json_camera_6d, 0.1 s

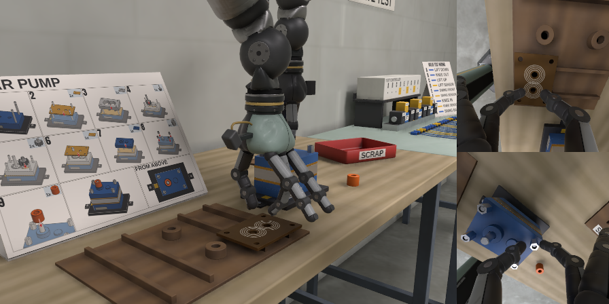R 135 -29 935, 1 98 21, -3 -21 98, 21, tips 0 -20 145, 23 103 129, 0 19 147, -23 100 131. L 55 82 662, 0 98 21, -74 -14 65, 23, tips 0 21 145, 23 -103 129, 0 -20 146, -23 -103 129. Base. Camera 287, -1 -98 -21
{"right": {"position": [0.135, -0.029, 0.935], "rotation": [-0.999, 0.013, -0.033, -0.035, -0.212, 0.977], "gripper": 0.021, "thumb": [0.000, -0.020, 0.145], "index": [0.023, 0.103, 0.129], "middle": [0.000, 0.019, 0.147], "ring": [-0.023, 0.100, 0.131]}, "left": {"position": [0.055, 0.082, 0.662], "rotation": [-0.668, 0.158, -0.728, -0.745, -0.141, 0.652], "gripper": 0.023, "thumb": [0.000, 0.021, 0.145], "index": [0.023, -0.103, 0.129], "middle": [0.000, -0.020, 0.146], "ring": [-0.023, -0.103, 0.129]}, "base": [0.000, 0.000, 0.000]}

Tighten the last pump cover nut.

{"right": {"position": [0.137, -0.029, 0.936], "rotation": [-0.910, 0.094, -0.403, -0.414, -0.191, 0.890], "gripper": 0.022, "thumb": [0.000, -0.021, 0.145], "index": [0.023, 0.103, 0.129], "middle": [0.000, 0.019, 0.146], "ring": [-0.023, 0.103, 0.129]}, "left": {"position": [0.055, 0.081, 0.662], "rotation": [-0.667, 0.157, -0.728, -0.745, -0.141, 0.652], "gripper": 0.023, "thumb": [0.000, 0.021, 0.145], "index": [0.023, -0.103, 0.129], "middle": [0.000, -0.020, 0.146], "ring": [-0.023, -0.104, 0.128]}, "base": [0.000, 0.000, 0.000]}
